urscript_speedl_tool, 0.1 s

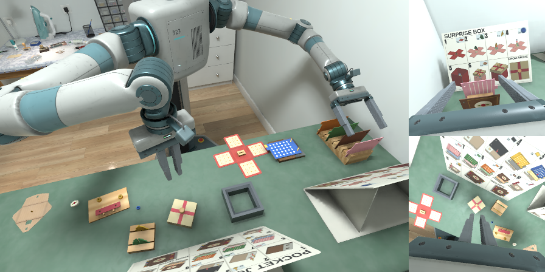R -101 447 307, -1 100 -2, -85 -2 -53, 18. L 575 558 552, 22 41 -88, -97 0 -24, 128. Base. Camera 707, -3 72 70, 100 4 0

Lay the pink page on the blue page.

speedl(in_tool([0.000, 0.000, 0.000, 0.00, 0.00, 0.00]), a=5) # right
rq_move(219) # right
speedl(in_tool([0.000, 0.000, 0.000, 0.00, 0.00, 0.00]), a=5) # left
rq_move(0) # left
set_base([0.000, 0.000, 0.00])
